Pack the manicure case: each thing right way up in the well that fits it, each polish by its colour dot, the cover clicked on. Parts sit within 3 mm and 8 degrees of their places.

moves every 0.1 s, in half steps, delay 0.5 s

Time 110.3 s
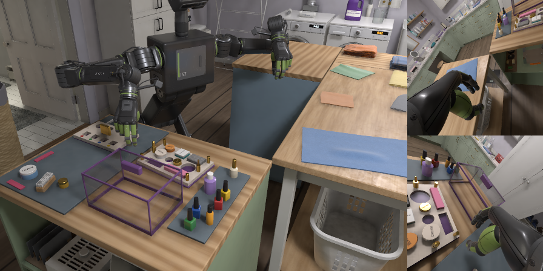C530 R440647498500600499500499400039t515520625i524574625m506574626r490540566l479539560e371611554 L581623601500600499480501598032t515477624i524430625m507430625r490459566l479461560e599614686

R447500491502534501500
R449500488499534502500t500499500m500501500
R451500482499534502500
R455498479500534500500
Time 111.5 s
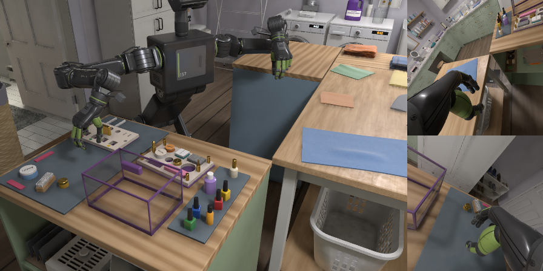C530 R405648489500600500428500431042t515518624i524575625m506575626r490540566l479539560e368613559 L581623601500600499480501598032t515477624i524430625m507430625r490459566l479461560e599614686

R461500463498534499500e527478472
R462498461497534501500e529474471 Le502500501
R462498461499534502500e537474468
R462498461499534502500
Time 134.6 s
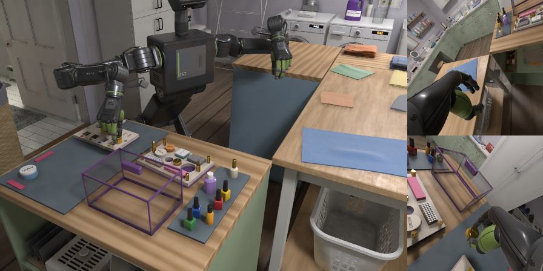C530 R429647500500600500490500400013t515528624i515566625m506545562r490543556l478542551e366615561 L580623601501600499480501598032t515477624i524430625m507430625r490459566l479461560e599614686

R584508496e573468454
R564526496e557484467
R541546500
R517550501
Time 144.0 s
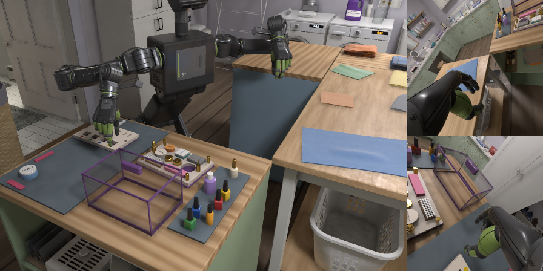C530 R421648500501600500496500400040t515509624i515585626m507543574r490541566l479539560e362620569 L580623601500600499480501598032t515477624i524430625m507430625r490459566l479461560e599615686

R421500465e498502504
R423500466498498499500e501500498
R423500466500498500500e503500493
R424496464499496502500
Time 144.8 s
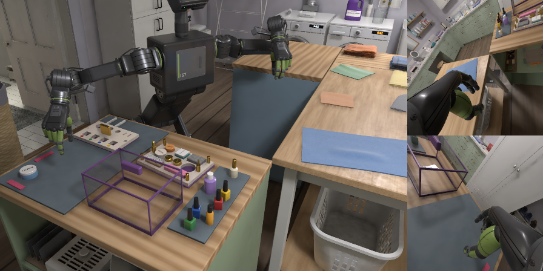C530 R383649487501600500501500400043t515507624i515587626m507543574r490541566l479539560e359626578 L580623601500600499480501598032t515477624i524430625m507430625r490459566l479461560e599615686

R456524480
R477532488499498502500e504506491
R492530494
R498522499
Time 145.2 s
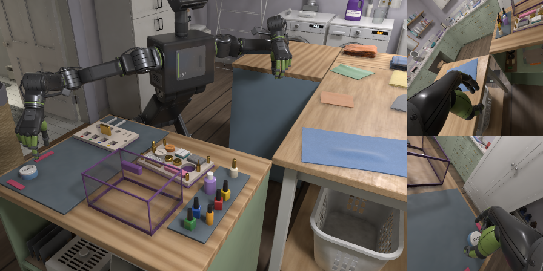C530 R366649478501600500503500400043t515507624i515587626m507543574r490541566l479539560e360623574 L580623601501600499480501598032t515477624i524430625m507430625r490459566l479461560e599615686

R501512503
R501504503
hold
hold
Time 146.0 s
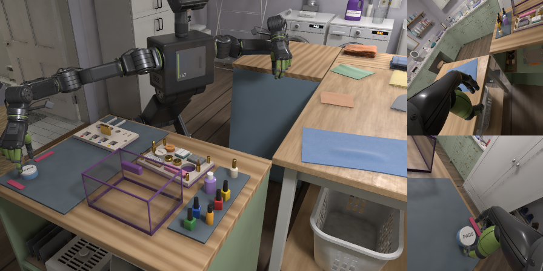C530 R355658474501600500505500400043t515507624i515587626m507543574r490541566l479539560e361623571 L580623601501600499480501598032t515477624i524430625m507430625r490459566l479461560e599615685

R504498502
hold
R504498502
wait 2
R500502500
R499506502500502500500
R499512502
R499518502
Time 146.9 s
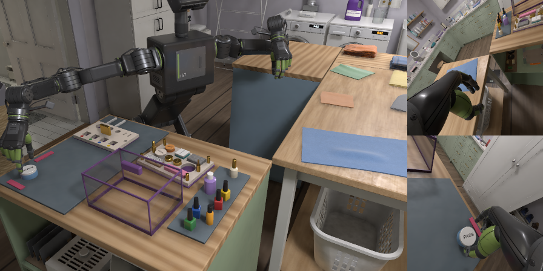C530 R356658474500600500505500400043t515507624i515587626m507543574r490541566l479539560e361623571 L580623601500600499480501598032t515477624i524430625m507430625r490459566l479461560e599615685

R499522502
R499520502
R501516503
R502510501
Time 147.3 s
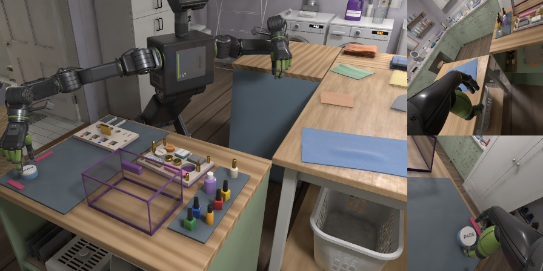C530 R355659474500600500504500400043t515507624i515587626m507543574r490541566l479539560e361623571 L580623601500600499480501598032t515477624i524430625m507430625r490459566l479461560e599615685

R502504501
R502500501499500502500
hold
hold
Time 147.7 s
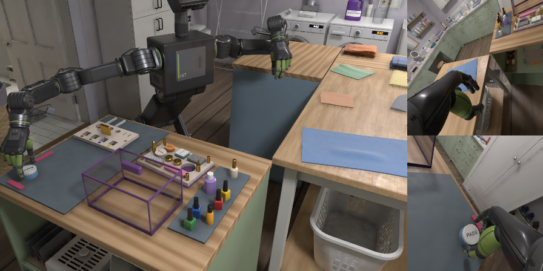C530 R355664474500600500504500400043t515507624i515587626m507543574r490541566l479539560e361624572 L580623601501600499480501598032t515477624i524430625m507430625r490459566l479461560e599615685

hold
Rt500512500i500490500
hold
R502496501t500511500i500490500
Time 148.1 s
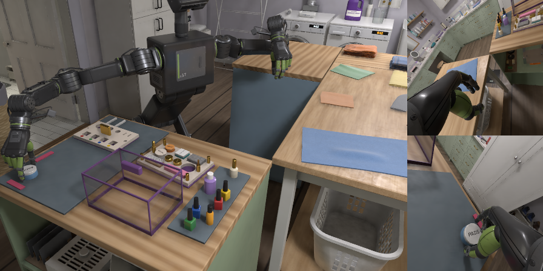C530 R355666474500600500504500400043t515507624i515587626m507543574r490541566l479539560e361624572 L580623601501600499480501598032t515477624i524430625m507430625r490459566l479461560e599615685

Rt500502500i500498500
Rt500508499i501491499m500500498r500500498l500500498
Rt501516497i502483497m500500497r500500497
Rt501519496i502481496m500500497l501500497
Rt501522496i502478496m500500497r500500497l501501497
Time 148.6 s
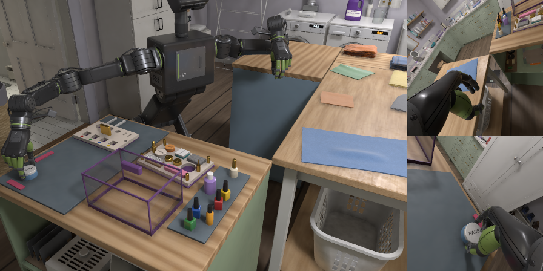C530 R355666474500600500504500400031t515515625i515579626m507543574r490541566l479539560e361624572 L580623601501600499480501598032t515477624i524430625m507430625r490459566l479461560e599615685

Rm500500497r500500497
Rm500500497l500500498
Rt502521496m500500497r500500497l500500498
hold
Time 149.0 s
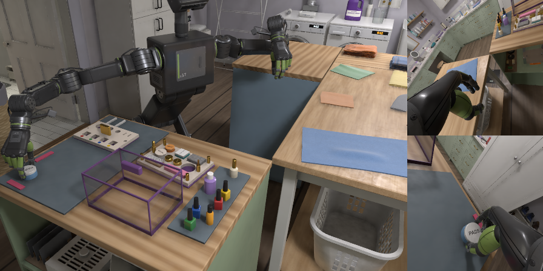C530 R355666474500600500504500400029t515517624i515578626m507543572r490541564l479539558e361624572 L580623601501600499480501598032t515477624i524430625m507430625r490459566l479461560e599615685

Rm500500497r500501497l500501498
hold
Rm500500497r500501498l500501498
R502494501
R502486501
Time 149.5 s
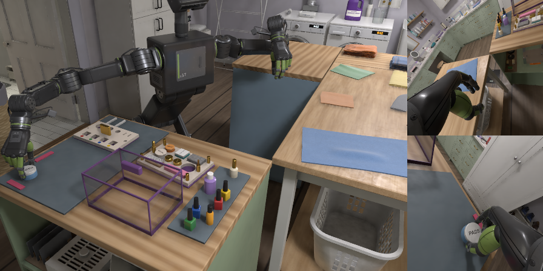C530 R355666474500600500504500400029t515517624i515578626m507544567r490540560l479540554e361624572 L580623601501600499480501598032t515477624i524430625m507430625r490459566l479461560e599615685

R502476501t501521496m500501499r499501499l500501499
R504464502
R510452506
R521442511
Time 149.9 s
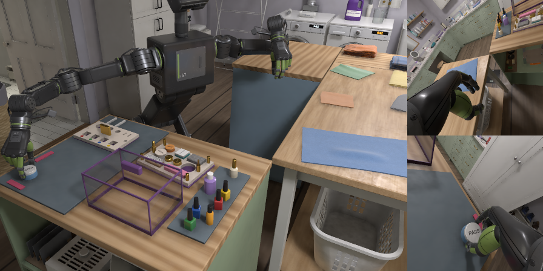C530 R355665474500600500504500400029t515517624i515577626m507544564r490541557l478541552e361624572 L580623601501600499480501598032t515477624i524430625m507430625r490459566l479461560e599615685

R539446520502498501500e500504506
R562460532502494501500e496514516
R578474541500494500500
R583486545500494500500
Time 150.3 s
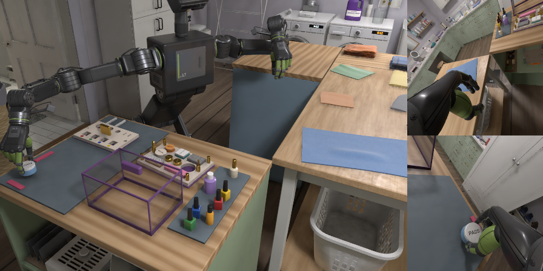C530 R355660474500600499504500400029t515517624i515577626m507544563r490542556l478542551e361623572 L580623601501600499480501598032t515477624i524430625m507430625r490459566l479461560e599615685

R586488544501492498500
R585492541503492499500e498510514
R587494542503494499500e501510509
R587494542501494498500e499504508
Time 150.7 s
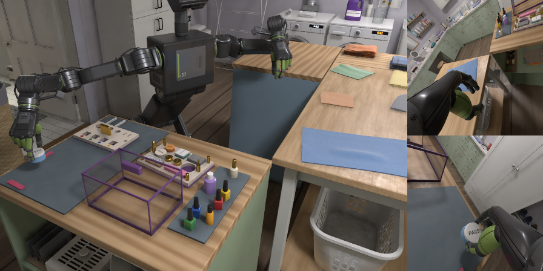C530 R366650479499600500507500400029t515517624i515577626m507545563r490542556l478542551e360624574 L580623601500600499480501598032t515477624i524430625m507430625r490459566l479461560e599615686

R587496542503492499500e498500504
R587494542503492499500e500498496
R589492536500494500500e502492486
R591494526500494500500t500521496r500501500e506486474
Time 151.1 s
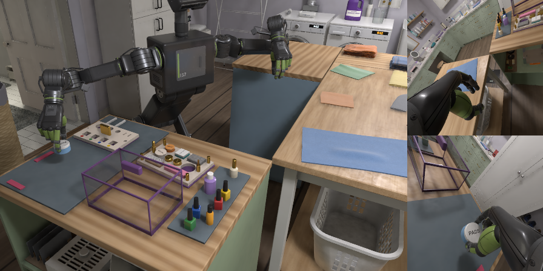C530 R384648489499600500512500401029t515517624i515577626m507545563r490542556l478542551e359626579 L580623601501600499480501598032t515477624i524430625m507430625r490459566l479461560e599615686

R595494517501492498500e511478461
R595494511501492498500e515472452
R593498506502494501500e519470443
R595496500500494500500
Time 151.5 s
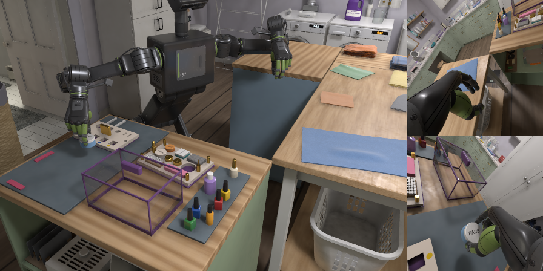C530 R403647498500600500517500401029t515517624i515577626m507545563r490542556l478542551e359627580 L580623601500600499480501598032t515477624i524430625m507430625r490459566l479461560e599615686

R596496494501492498500
R597496486501492498500
R593496478500494500500
R593496473500494500500
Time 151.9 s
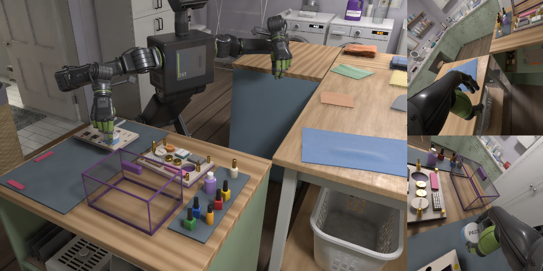C530 R423646502500600500522500402029t514517624i515577626m507545563r490543556l478542551e361622572 L580623601501600499480501598032t515477624i524430625m507430625r490459566l479461560e599615686

R591496473498494499500
R589498474498494499500
R587500473498494499500e569464448
R586500475498494499500
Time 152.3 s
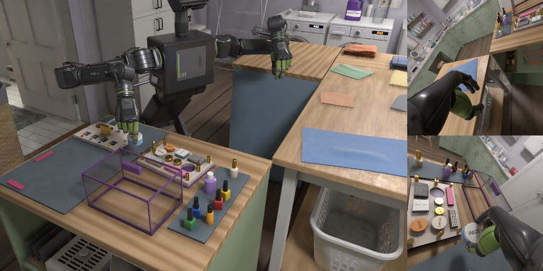C530 R445646499500600501527501404029t514517624i515577626m507545563r490543556l478542551e369613557 L580623601500600499480501598032t515477624i524430625m507430625r490459566l479461560e599615686

R588498476498494499500
R587502477501494498500
R573518480501494498500
R546542489
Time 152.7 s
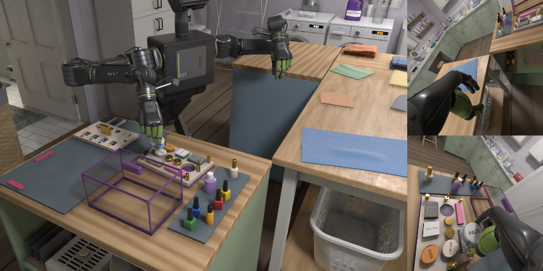C530 R465646493499600501531501405029t514517624i515577626m507545563r490543556l478542551e383605543 L581623601500600499480501598032t515477624i524430625m507430625r490459566l479461560e599615686

R519554495
R505550498e509512495
R499538502e503508497
R497524503e501506498
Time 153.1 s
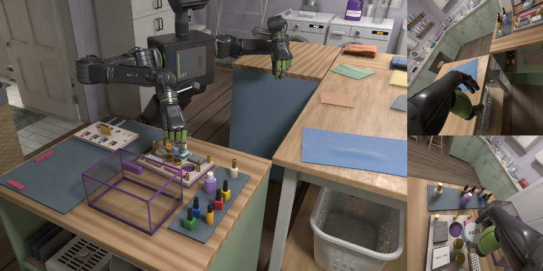C530 R484647487500600501536501407029t514517624i515577626m507545563r490543556l478542551e400598533 L581623601500600499480501598032t515477624i524430625m507430625r490459566l479461560e599615685

R497512501498500499500
hold
R499500502
hold
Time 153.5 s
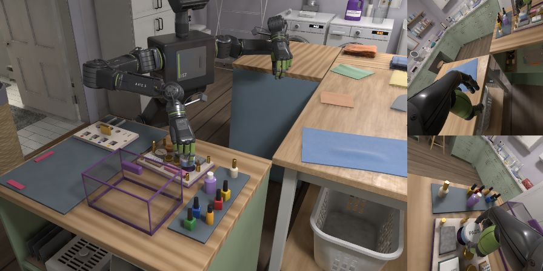C530 R489658486500600501536501407029t514517624i515577626m507545563r490543556l478542551e406601530 L581623601500600499480501598032t515477624i524430625m507430625r490459566l479461560e599615686

hold
hold
hold
R497498501
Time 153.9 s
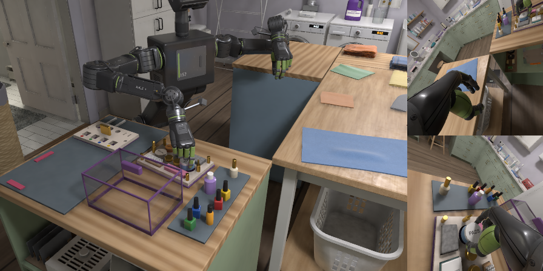C530 R489661486500600501536501407029t514517624i515577626m507545563r490543556l478542551e406602530 L581623601500600499480501598032t515477624i524430625m507430625r490459566l479461560e599615686

R496498500
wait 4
R500496504
R502496505
R505496504
R503498503
R501500503
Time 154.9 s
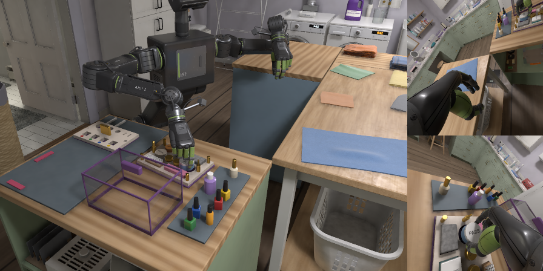C530 R488661486500600500536500407029t514517624i515577626m507545563r490543556l478542551e406602530 L581623601500600499480501598032t515477624i524430625m507430625r490459566l479461560e599615686

R499502502
R499502502
R499502502
R499502502
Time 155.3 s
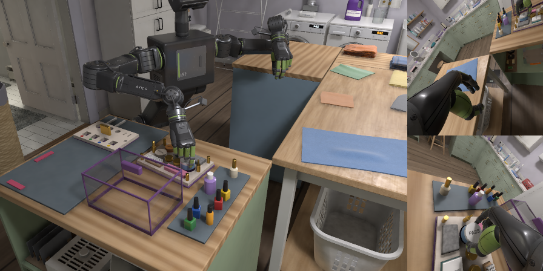C530 R489661486500600500536500407029t514517624i515577626m507545563r490543556l478542551e406602530 L581623601500600499480501598032t515477624i524430625m507430625r490459566l479461560e599615686

R499504502
R499504502
R499504502
R499504502t502521496i502480496
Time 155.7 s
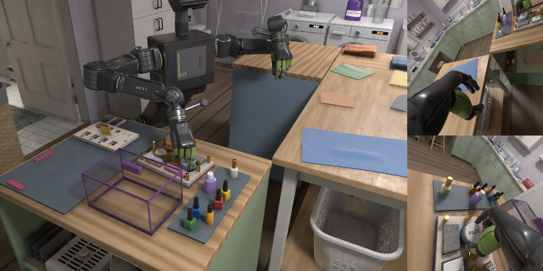C530 R489662486500600500536500407029t514517624i515577626m507545563r490543556l478542551e406602529 L581623601500600499480501598032t515477624i524430625m507430625r490459566l479461560e599615686

R499504502
R499504502
hold
hold
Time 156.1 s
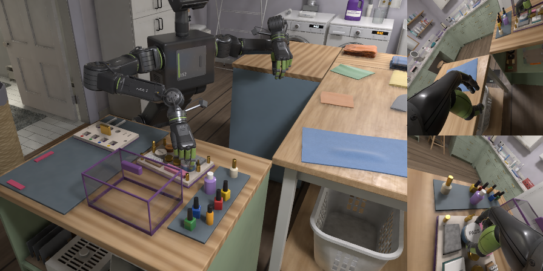C530 R489663487500600500536500407029t514517624i515577626m507545563r490543556l478542551e407602529 L581623601500600499480501598032t515477624i524430625m507430625r490459566l479461560e599615686

hold
hold
Rt501511499i502490499
Rt500499500i500499500
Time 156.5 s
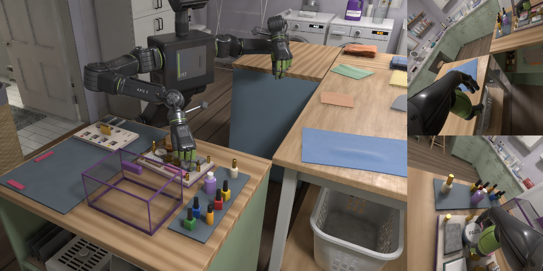C530 R489664487500600500536500407029t515517624i514577626m507545563r490543556l478542551e407603529 L581623601500600499480501598032t515477624i524430625m507430625r490459566l479461560e599615686

Rt500498500i500502500
Rt500496500i499504500
Rt500495500i500505500m500499503r500499502l500499501
Rm500500506r500500504l501497503
Rt501498500i501501500m500498507r500499504l500499504
Rm500500506r500497504l500499503
R499494502m500500505r500498504l500501504
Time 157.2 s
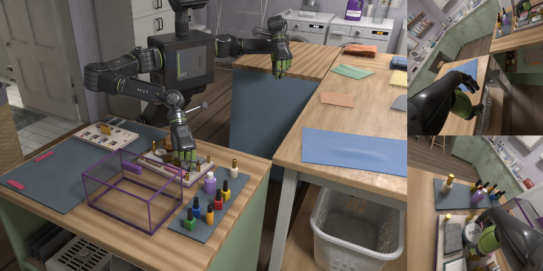C530 R489664487500600500536500407032t514515625i514579626m507545563r490543556l478542551e407603529 L581623601500600499480501598032t515477624i524430625m507430625r490459566l479461560e599615686

R499486502i500499500m500501504r500499505l501499504
R499476502l501499504
R499466502
R499460502r500500501
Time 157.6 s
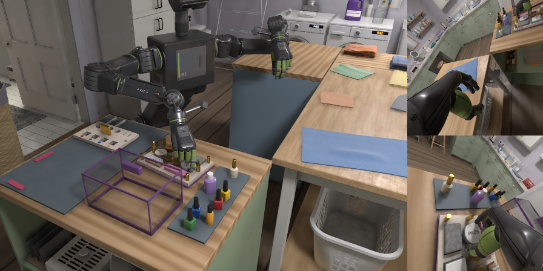C530 R490664487500600500536500407038t515511625i514584626m507544568r490542560l478540554e407603529 L581623601500600499480501598032t515477624i524430625m507430625r490459566l479461560e599615686

R497456501
R499456502
R499456502
R499462502
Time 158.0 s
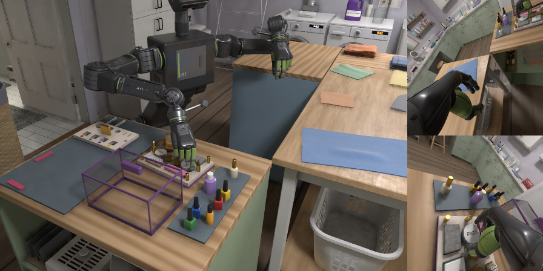C530 R490662487500600500536500407038t515511625i515583626m507544574r490540565l479539558e407602529 L581623601500600499480501598032t515477624i524430625m507430625r490459566l479461560e599615686

R500470500e503484503
R500482500
hold
hold
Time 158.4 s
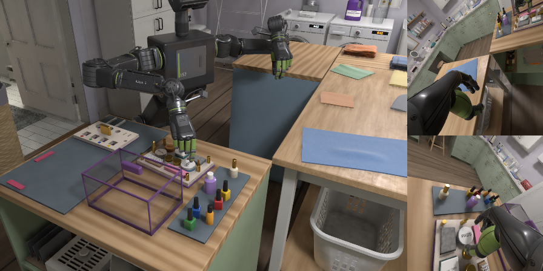C530 R489653487500600500536500407037t515511625i515582626m507544574r490540566l479539559e406600530 L581623601500600499480501598032t515477624i524430625m507430625r490459566l479461560e599615686

hold
hold
hold
Ri501501500m500500501
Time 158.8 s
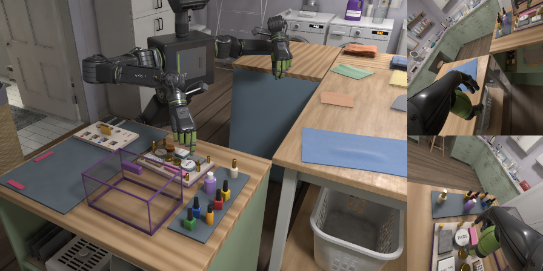C530 R490647487500600500536500407037t515511625i515582626m507544574r490540566l479539559e406597530 L581623601500600499480501598032t515477624i524430625m507430625r490459566l479461560e599616685

Rt500495501i502507501m499500512
Rt500487501i505512501m498513534
Rt500481499i506519499m499544547
Rt500483497i506513498m501558537
Ri505511498m502543517
Rm501523502
Ri501503499m500510499
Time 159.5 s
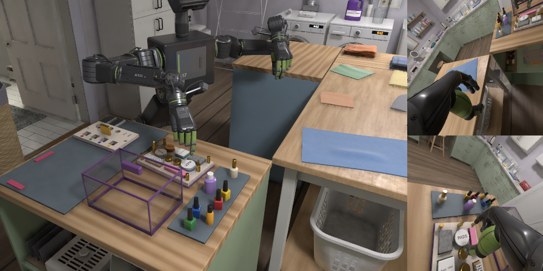C530 R490647487500600500536500407039t515510625i516584626m506543577r490540566l479539559e406597530 L581623601500600499480501598032t515477624i524430625m507430625r490459566l479461560e599615685

Rt500499500
hold
hold
hold
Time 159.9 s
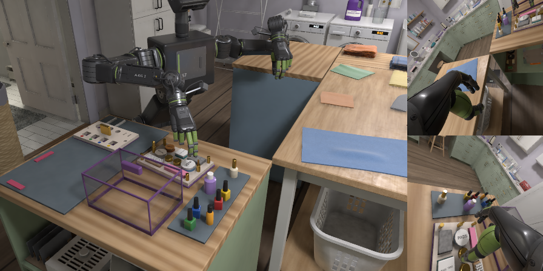C530 R490647487500600501536501407094t515490623i523603625m506596626r490540566l479539559e406597530 L581623601500600499480501598032t515477624i524430625m507430625r490459566l479461560e599615685

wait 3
R494496504500496500500
R488496508500494500500t500502501i500499501m500499501
R479494513500490500500
R473494517500484500500t500503501i500497501m500497500
R465492522500480500500
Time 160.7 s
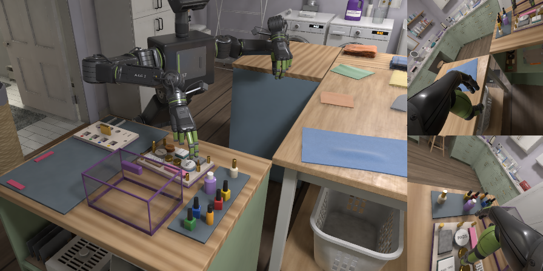C530 R490647487500600500536500407096t515488623i524606624m506606625r490540566l479539559e406597530 L581623601500600499480501598032t515477624i524430625m507430625r490459566l479461560e599615685

R457492526500476500500t500504501i500496501m500496500
R449492529500472500500t500506501m500499500
R443490533500468500500t500510502i500495501m500497500r500500498l500501498
R442490535500466500500t500503501i500499500m500499500r501500500l500501500
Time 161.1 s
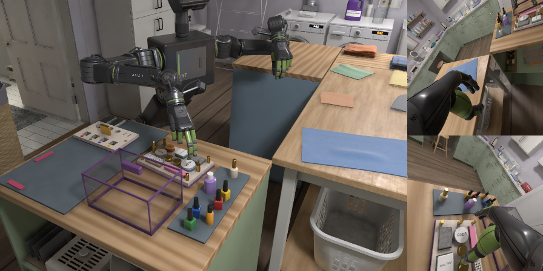C530 R487647488500600501541501409096t515489623i524605624m506605626r490540566l479539559e403598532 L581623601500600499480501598032t515477624i524430625m507430625r490459566l479461560e599615685

R442490535500466500500t500507501i500496500m500495500r500500498l500500499
R442490535500466500500t500500499m500495500r500500501l500500501
R440490536502466501500t500499499m500495500
R437492537502466501500t500498499i500497500m500495500
